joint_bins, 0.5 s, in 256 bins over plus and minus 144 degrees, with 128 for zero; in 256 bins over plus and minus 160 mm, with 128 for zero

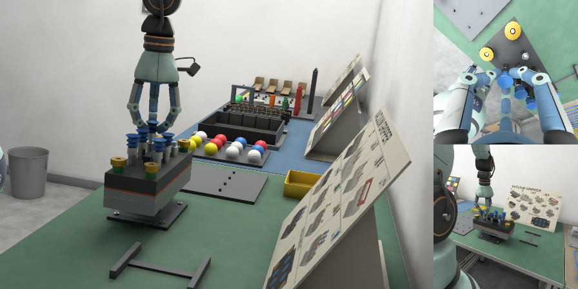R joints -3 11 122 -1 39 83, 377 22 166, 0 0 -100, 18 -98 0, 18, tips 0 -17 146, 15 7 146, -15 9 146. Torso joints 275. Base. Camera 529 -1017 401, -2 97 -24, 99 4 10

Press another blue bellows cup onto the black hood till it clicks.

128 129 128 128 127 128 6 128 128 128 128 130 128 127 127 128 128 128 128 128
